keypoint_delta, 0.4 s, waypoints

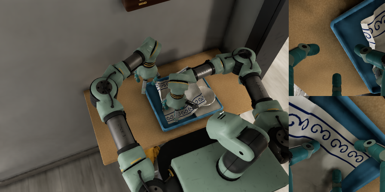R 96 983 547, -1 100 0, -86 -1 -51, 67, tips 0 -41 147, 36 21 147, -36 21 147. L -43 913 659, -13 99 -4, 93 14 34, 67, tips 0 42 147, 36 -21 147, -36 -21 147. Base. Camera 1006, -4 84 54, 100 5 0

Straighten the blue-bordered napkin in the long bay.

R500470499506499502498500497t500497500i501502500m499502501 L500499501496499498504501501t500500499i501500499m500500499 B500500500
